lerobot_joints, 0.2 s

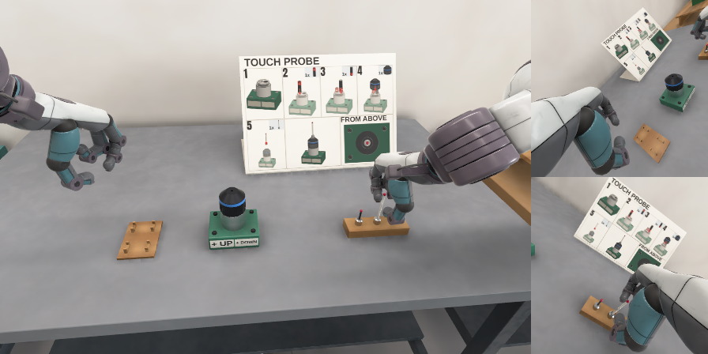R joints 123 52 -125 127 -143 76 -68, 630 -225 910, 4 -2 -100, 93 -37 5, 13, tips 24 35 133, 26 82 135, 8 54 93. L joints 91 49 -61 83 86 -64 -20, 839 268 1014, 0 0 -100, -68 73 0, 13, tips 24 -35 133, 26 -82 136, 9 -55 93. Torso joints 481. Camera 298 224 1343, 72 -38 -58, -46 -89 1
{"right_j1.pos": 122.6, "right_j2.pos": 52.5, "right_j3.pos": -124.8, "right_j4.pos": 127.4, "right_j5.pos": -143.0, "right_j6.pos": 75.8, "right_j7.pos": -68.0, "right_grip.pos": 11, "right_thumb_x.pos": 24.2, "right_thumb_y.pos": 34.9, "right_thumb_z.pos": 133.3, "right_index_x.pos": 26.0, "right_index_y.pos": 82.0, "right_index_z.pos": 135.5, "right_middle_x.pos": 8.5, "right_middle_y.pos": 54.3, "right_middle_z.pos": 93.1, "left_j1.pos": 90.5, "left_j2.pos": 49.0, "left_j3.pos": -61.4, "left_j4.pos": 83.3, "left_j5.pos": 86.0, "left_j6.pos": -64.2, "left_j7.pos": -19.6, "left_grip.pos": 11, "left_thumb_x.pos": 24.2, "left_thumb_y.pos": -34.7, "left_thumb_z.pos": 133.4, "left_index_x.pos": 26.1, "left_index_y.pos": -81.5, "left_index_z.pos": 135.7, "left_middle_x.pos": 8.8, "left_middle_y.pos": -54.6, "left_middle_z.pos": 92.8, "t1.pos": 481.2}

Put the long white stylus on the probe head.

{"right_j1.pos": 120.1, "right_j2.pos": 51.9, "right_j3.pos": -125.2, "right_j4.pos": 126.3, "right_j5.pos": -145.6, "right_j6.pos": 75.2, "right_j7.pos": -66.6, "right_grip.pos": 11, "right_thumb_x.pos": 24.2, "right_thumb_y.pos": 34.7, "right_thumb_z.pos": 133.5, "right_index_x.pos": 25.9, "right_index_y.pos": 81.3, "right_index_z.pos": 135.4, "right_middle_x.pos": 8.5, "right_middle_y.pos": 54.3, "right_middle_z.pos": 92.8, "left_j1.pos": 90.5, "left_j2.pos": 49.0, "left_j3.pos": -61.4, "left_j4.pos": 83.4, "left_j5.pos": 86.0, "left_j6.pos": -64.2, "left_j7.pos": -19.5, "left_grip.pos": 11, "left_thumb_x.pos": 24.3, "left_thumb_y.pos": -34.0, "left_thumb_z.pos": 133.8, "left_index_x.pos": 26.1, "left_index_y.pos": -81.6, "left_index_z.pos": 135.7, "left_middle_x.pos": 8.0, "left_middle_y.pos": -54.8, "left_middle_z.pos": 92.8, "t1.pos": 481.2}
